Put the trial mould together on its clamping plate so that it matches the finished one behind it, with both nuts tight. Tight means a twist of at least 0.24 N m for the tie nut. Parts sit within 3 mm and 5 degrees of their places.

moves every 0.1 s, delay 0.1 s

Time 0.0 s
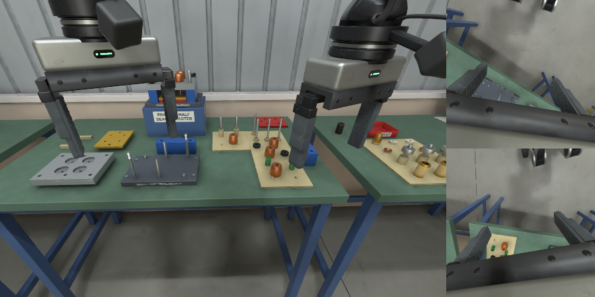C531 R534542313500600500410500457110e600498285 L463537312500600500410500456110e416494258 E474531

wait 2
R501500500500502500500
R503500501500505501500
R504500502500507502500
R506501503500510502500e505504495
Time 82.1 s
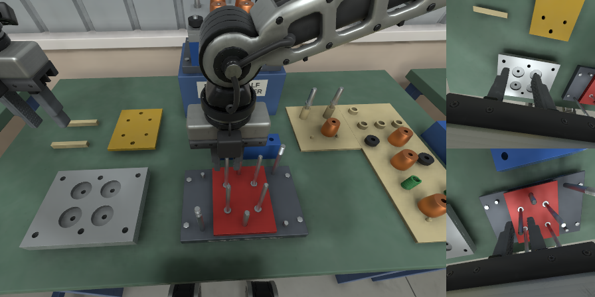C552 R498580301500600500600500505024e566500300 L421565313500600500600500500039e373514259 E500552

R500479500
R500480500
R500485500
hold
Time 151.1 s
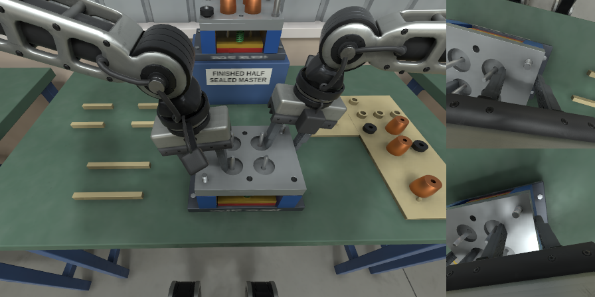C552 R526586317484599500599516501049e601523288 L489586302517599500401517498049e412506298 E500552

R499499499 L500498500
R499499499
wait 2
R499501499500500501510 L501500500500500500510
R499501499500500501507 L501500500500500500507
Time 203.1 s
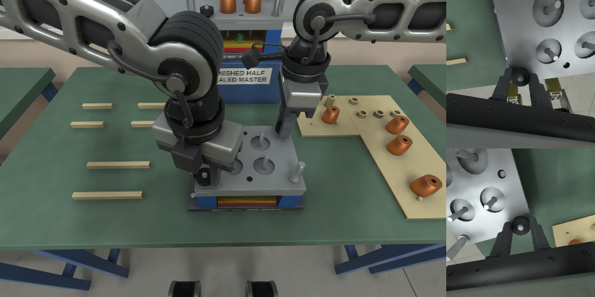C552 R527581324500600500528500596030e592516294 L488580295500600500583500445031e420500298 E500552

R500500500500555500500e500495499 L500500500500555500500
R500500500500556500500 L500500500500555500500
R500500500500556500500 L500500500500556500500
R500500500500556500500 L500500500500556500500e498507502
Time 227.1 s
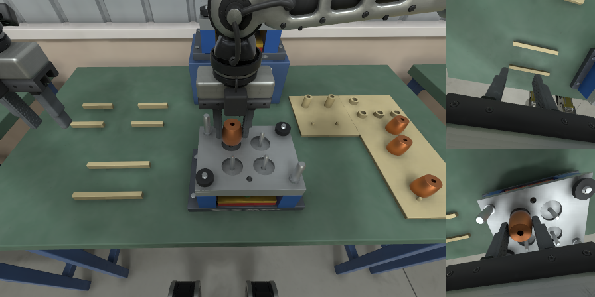C552 R500577316500600500600500502039e570510303 L421565313500600500600500500043e373511258 E500552

R500505500
R500503500
R500502500
R500502500
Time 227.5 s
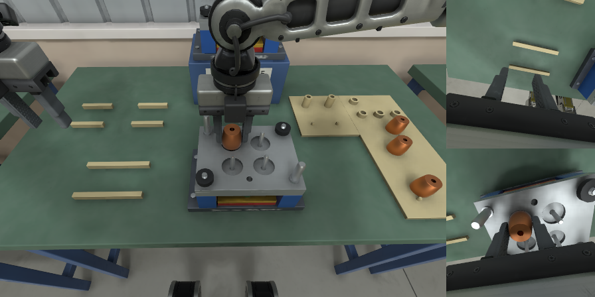C552 R500580316500600500600500502039e570511303 L421565313500600500600500500043e373511259 E500552

R500502500
R500503500
R500503500
R500502500
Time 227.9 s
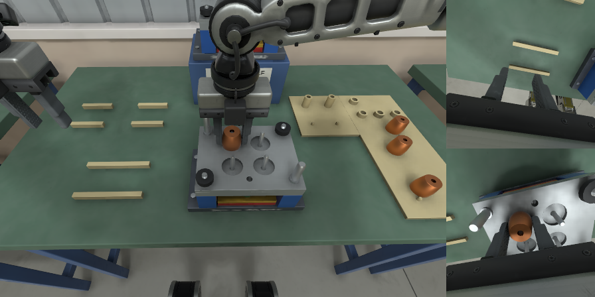C552 R500581316500600500600500502039e570512303 L421565313500600500600500500043e373511259 E500552

hold
hold
R500501500500500500510
R500501500500500500508
hold
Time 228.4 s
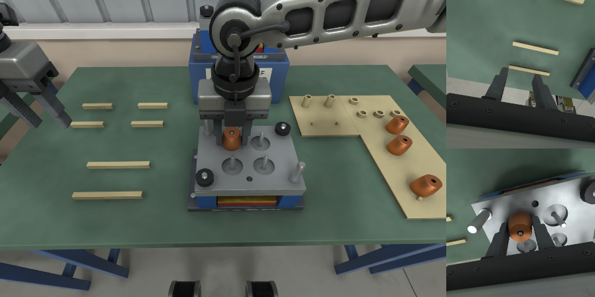C552 R500582316500600500600500502050e570512303 L421565313500600500600500500043e373511259 E500552

hold
R500494499
R500483499e500488497
R505475502
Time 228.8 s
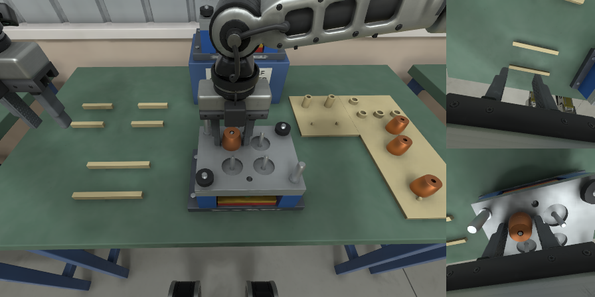C552 R500580316500600500600500502047e570510303 L421565313500600500600500500043e373511259 E500552

R515473505
R531480509500500500509
R549492513
R560502516
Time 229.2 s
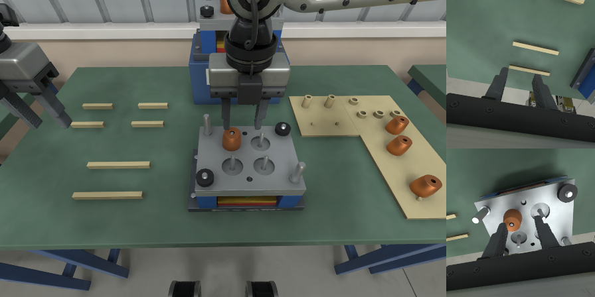C552 R510571319500600500600500502056e582507298 L421566313500600500600500500043e373512259 E500552

R563506517
R562508517
R562509517e535509475
R562510517
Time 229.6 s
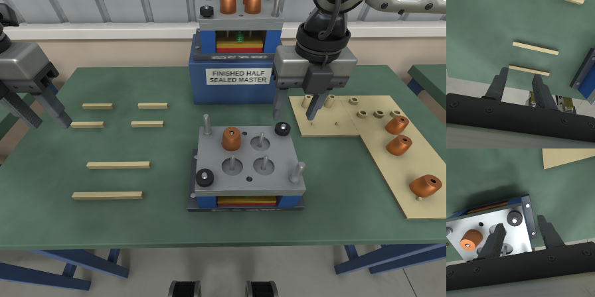C552 R537573327499600500600501502056e600512287 L421566313500600500600500500043e373512259 E500552

R562510517
R562511518
R562511517
R561512517
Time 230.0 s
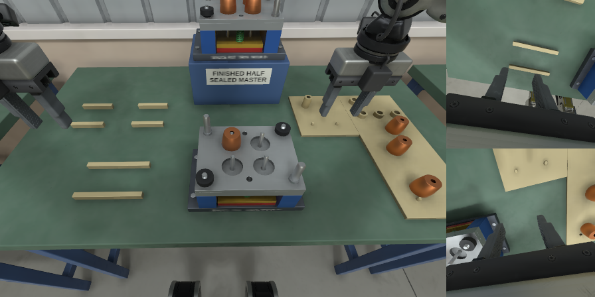C552 R565578335499600500600501502056e611518277 L421566313500600500600500500043e373512259 E500552

R561512517e510506487
R561513518
R561513518
R558514516
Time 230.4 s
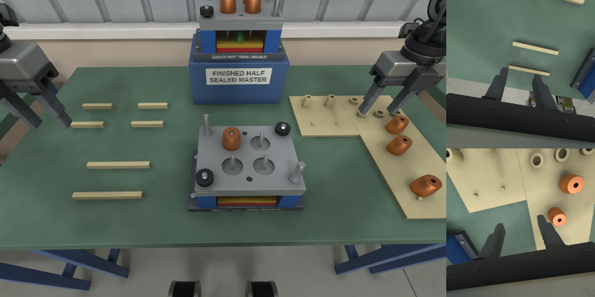C552 R592584342499600499600501502056e614521274 L421566313500600500600500500043e373512259 E500552

R552514515
R540513512
R524511508
R512507505
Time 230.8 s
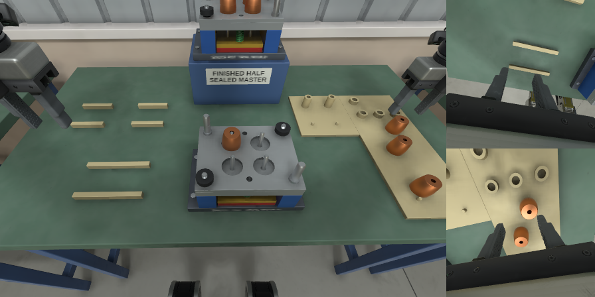C552 R613590347499600499600501502056e612525276 L421566313500600500600500500043e373511259 E500552

hold
hold
hold
hold
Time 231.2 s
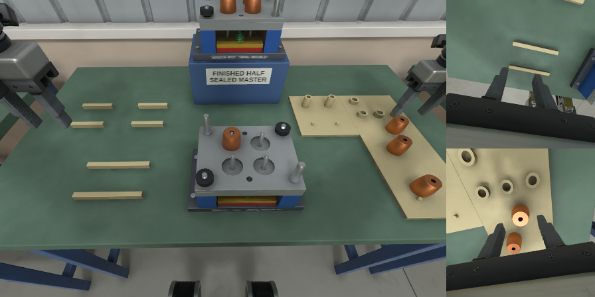C552 R614591348500600500600500502056e612525277 L421566313500600500600500500043e373511259 E500552

R500508500
R500516499
R500522499
R500523500
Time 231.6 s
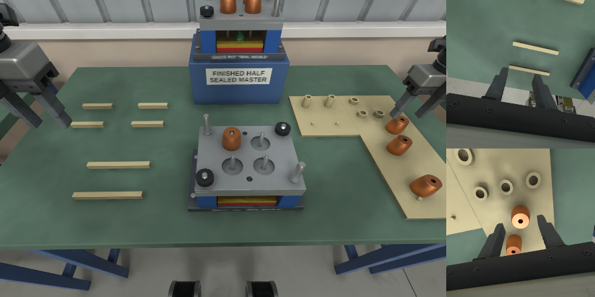C552 R614595348500600500600500502056e612527277 L421566313500600500600500500043e373511259 E500552

R499518500
R499512500
R500507500
R500503500500500500460
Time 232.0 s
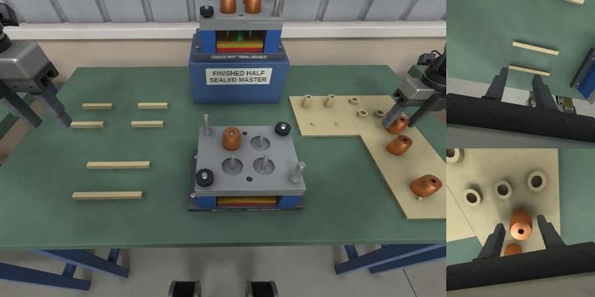C552 R614602348500600500600500502056e611530278 L421566313500600500600500500043e373511259 E500552

R500500500500500500460
R500500500500500500460
R500500500500500500490
R500498500500500500490
R500487500500500500490
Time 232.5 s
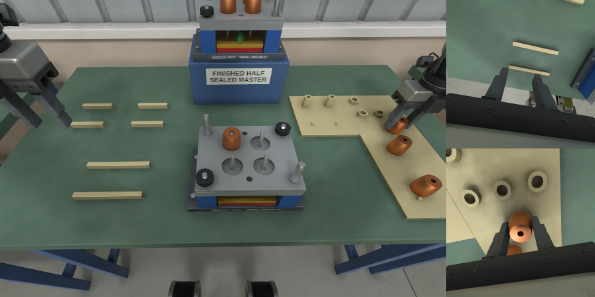C552 R614603348500600500600500502038e611530278 L421566313500600500600500500043e373511259 E500552

R496474499501502500500
R476467493501509500500e507482490
R455468486500517500500e507481489
R443471482499521500500e505485490
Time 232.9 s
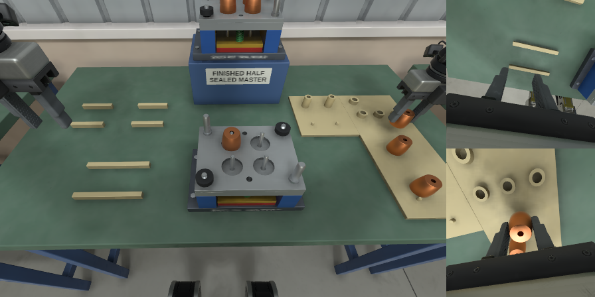C552 R607593346500600501600500492038e614524274 L421566313500600500600500500043e373512259 E500552

R439476480499522500500e501487496
R437478480500522501500
R436480480500521501500
R436481480499521501500
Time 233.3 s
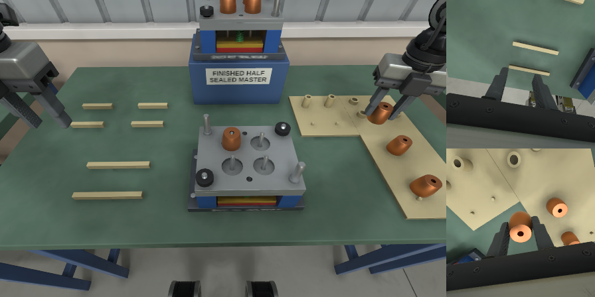C552 R581582337500600501592500461038e613519274 L421565313500600500600500500043e373511259 E500552

R435481480499520500500
R435482480500518500500
R435483480500517501500e476484523
R435484480500515501500e470481525
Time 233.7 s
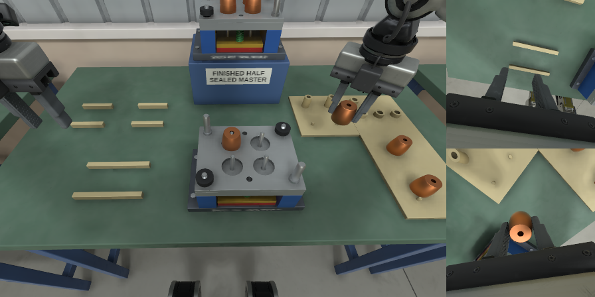C552 R553575328500600500577500436038e605513282 L421566313500600500600500500043e373511259 E500552

R435485480499512500500e465481526
R437487480499508500500e463484525
R442490482500504501500e462487522
R457496486500502501500e470491516
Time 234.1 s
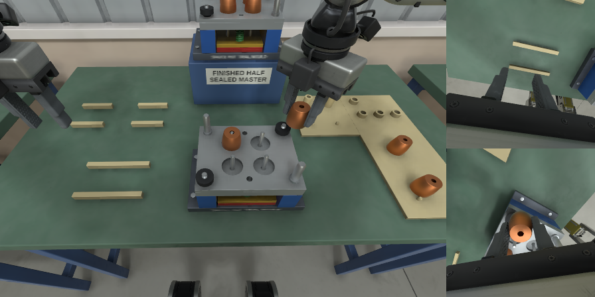C552 R526569320501600500566499425038e589506293 L421565313500600500600500500043e373511259 E500552

R473501491
R487503497
R496504500
hold
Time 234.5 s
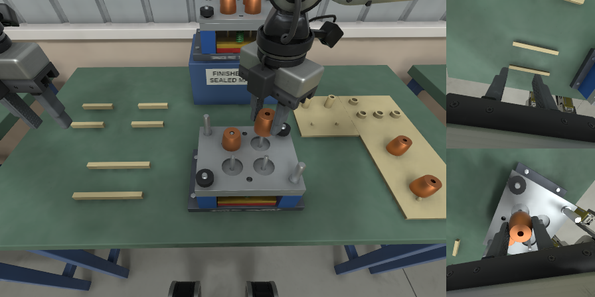C552 R515570317500600500565500424038e584505296 L421566313500600500600500500043e373512259 E500552

hold
hold
R500501500
R501502500
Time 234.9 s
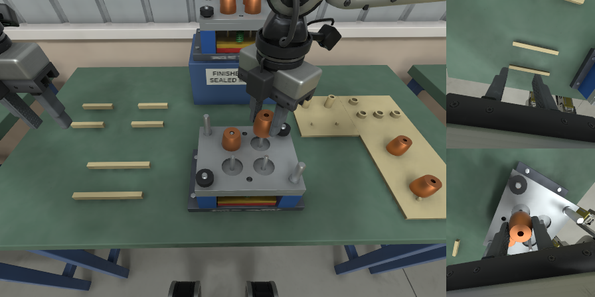C552 R515571317500600500565500424038e584506296 L421566313500600500600500500043e373512259 E500552

R501503500
R500503500
R500503499
R500503499
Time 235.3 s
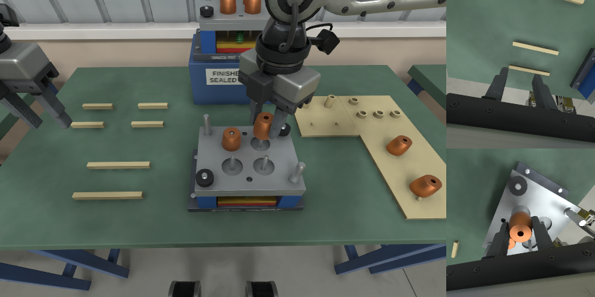C552 R515573317500600500565500424038e584506296 L421566313500600500600500500043e373512259 E500552

R500507500
R500511500
R500512500
R500511500
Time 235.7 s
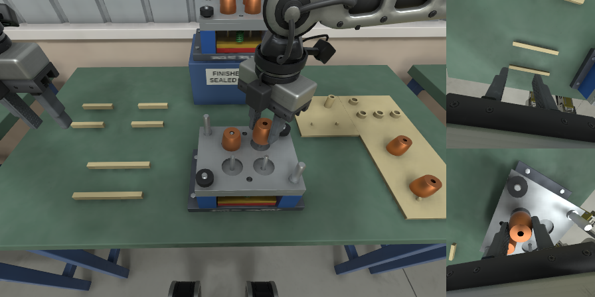C552 R515577317500600500565500424038e584508297 L421566313500600500600500500043e373512259 E500552

R500508500
R500504500
R500502500
R500502500
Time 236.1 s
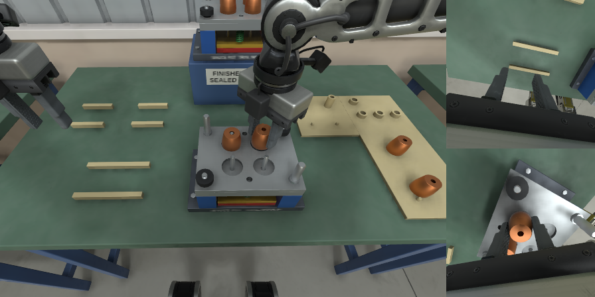C552 R515580317500600500565500424038e583510298 L421566313500600500600500500043e373512259 E500552

R500502500
R500503500
R500504500
R500503500
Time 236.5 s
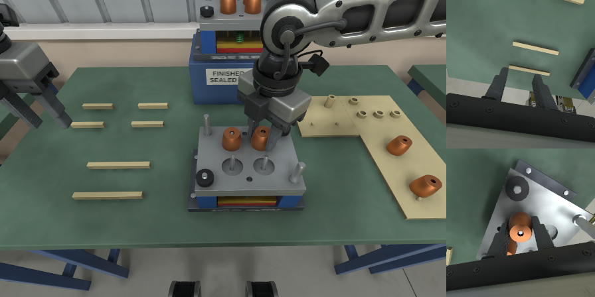C552 R515582317500600500565500424038e583511298 L421566313500600500600500500043e373512259 E500552

R500501500
hold
hold
R500501499500500500510
R500501499500500500509
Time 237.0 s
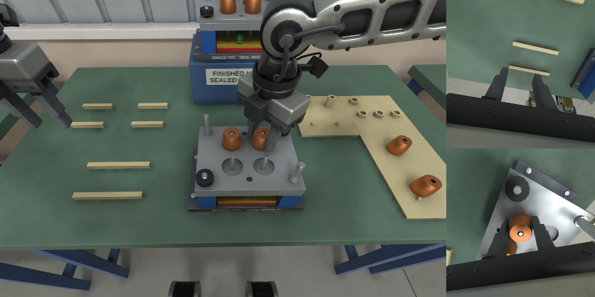C552 R515582317500600500565500424043e583511298 L421566313500600500600500500043e373512259 E500552

R500501500
hold
R500494500
R500483500
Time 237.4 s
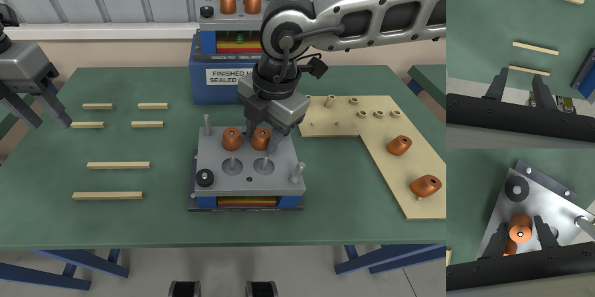C552 R515582317500600500565500424047e583511298 L421566313500600500600500500043e373512259 E500552

R506475501500500500509
R518475502
R535484505
R552498508
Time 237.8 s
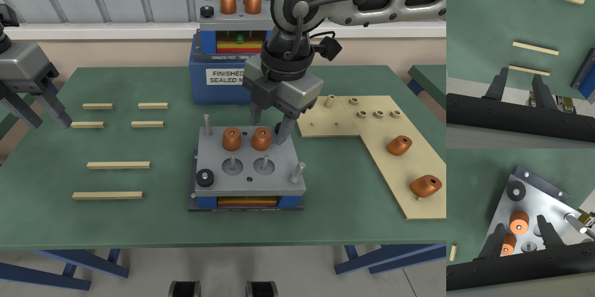C552 R521572317500600500565500424056e591508293 L421566313500600500600500500043e373512259 E500552

R562507510e544510469
R565510509e541511466
R565511509
R565512509
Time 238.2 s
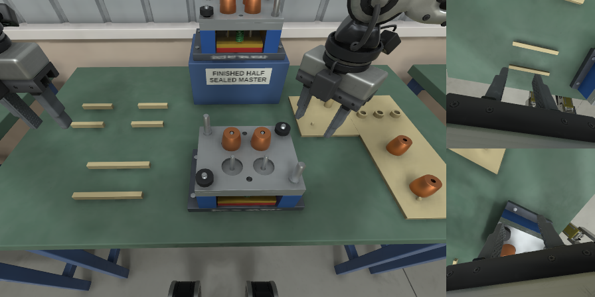C552 R548575322499600500565500424056e609513279 L421566313500600500600500500043e373512259 E500552

R564513510
R564514510
R564515510
R564516510
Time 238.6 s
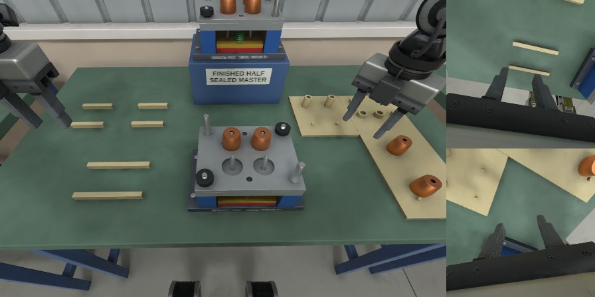C552 R576581326499600500565500424056e618520266 L421566313500600500600500500043e373512259 E500552

R560516509e508507484
R555516508e505504489
R542513507
R526511504
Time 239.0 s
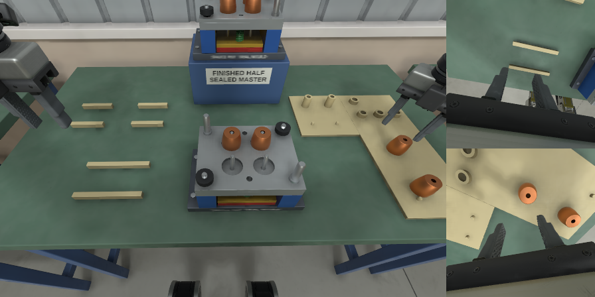C552 R601588330499600499565500424056e621523261 L421565313500600500600500500043e373511259 E500552

R513508503
hold
hold
R500500500
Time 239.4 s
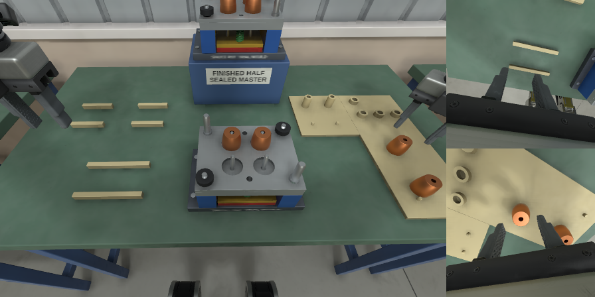C552 R606591330500600500565500424056e621523261 L421565313500600500600500500043e373511259 E500552

R500500500
R500504500
R499511499
R499519499500499500500
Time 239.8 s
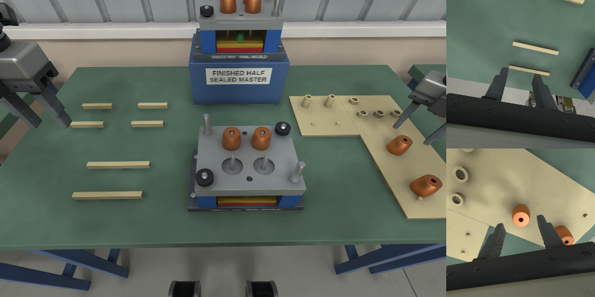C552 R606593330500600500565500424056e621524261 L421565313500600500600500500043e373511259 E500552

R500523499
R500521500
R500516500
R500509500
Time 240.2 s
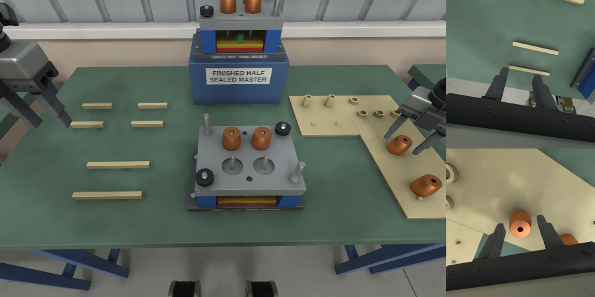C552 R606602330500600500566500425056e620526262 L421565313500600500600500500043e373511259 E500552

R500504500
R500502501501500500460
R500501501500500500460
R500500500500500500460
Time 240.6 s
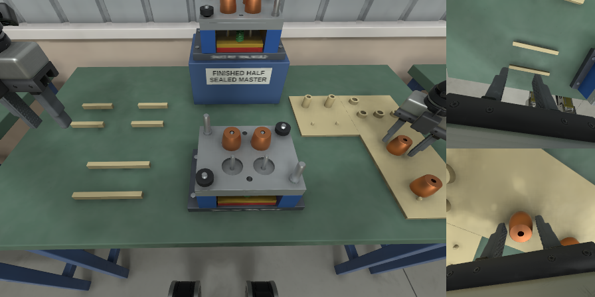C552 R606603330500600500566500425039e620526263 L421565313500600500600500500043e373511259 E500552

R500500500500500500490
R500493500500500500490
R500482500500500500490
R488471497
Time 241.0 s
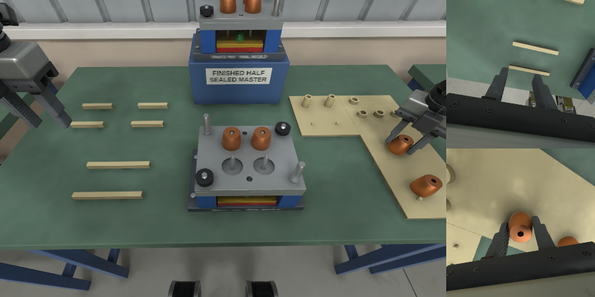C552 R606600330500600500566500425039e620526262 L421565313500600500600500500043e373511258 E500552

R468466492500499500500
R452468488500498500500e499488500
R444473486500497500500
R441477484500497500500
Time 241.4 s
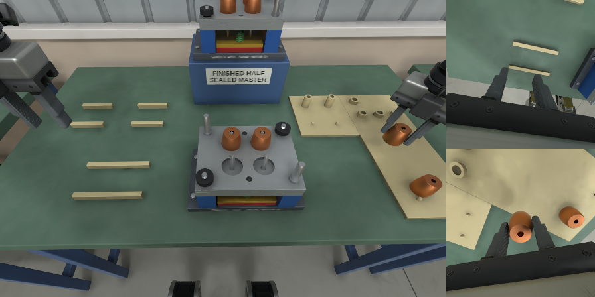C552 R588587326500600501568500427039e620522261 L421565313500600500600500500043e373511259 E500552

R440478484499497500500
R439479485499497501500
R438480484500497501500e484485525
R439481484500497500500e479480528
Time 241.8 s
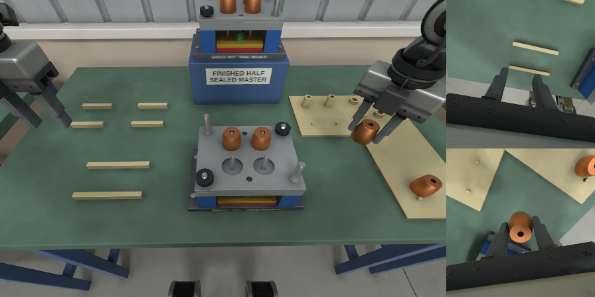C552 R562578318500600500571500430039e615517270 L421566313500600500600500500043e373511259 E500552

R439482484500497500500e473480532
R438484484499497501500e468481533
R437484484499497501500
R437485484500498501500
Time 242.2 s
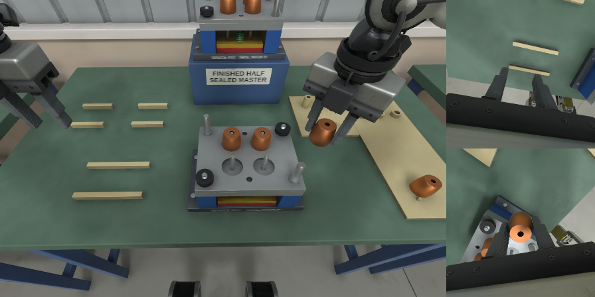C552 R535571311501600500574500433039e601508284 L421566313500600500600500500043e373511259 E500552

R437487483500498501500
R439490484500497501500
R441493486500497501500
R452499488e455492516
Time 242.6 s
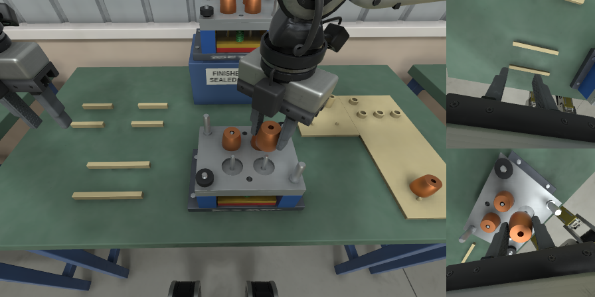C552 R509567305500600500577500436039e580502296 L421566313500600500600500500043e373511259 E500552

R470507492500499500500e470497510
R486509496e485502506
R495506499499499501500e495503503
R499503501
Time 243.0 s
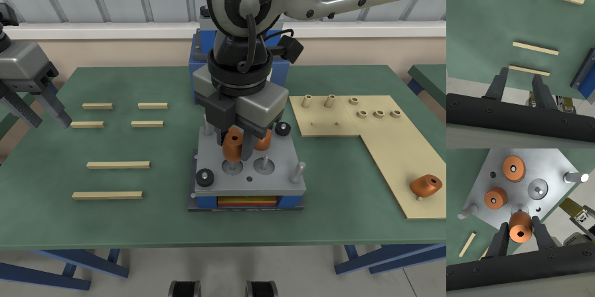C552 R500570302500600500578500437039e571502299 L421566313500600500600500500043e373511259 E500552

hold
hold
hold
R500501500
R500502501
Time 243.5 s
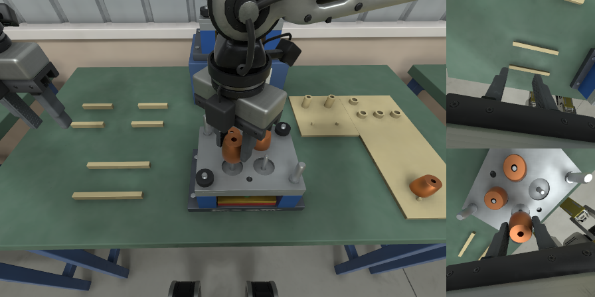C552 R500571302500600500578500437039e571502300 L421566313500600500600500500043e373512259 E500552

R500503501
R500503500
R500503499
R500503499
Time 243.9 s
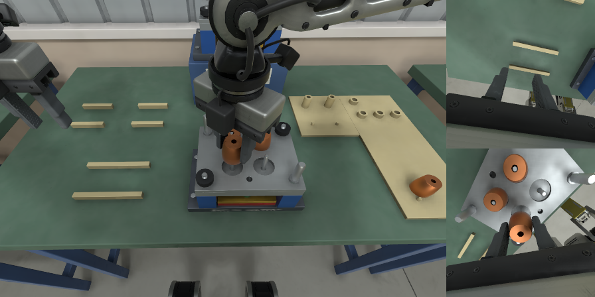C552 R500572303500600500578500437039e571503300 L421566313500600500600500500043e373511259 E500552

R500507500
R500511500
R500512500
R500511500
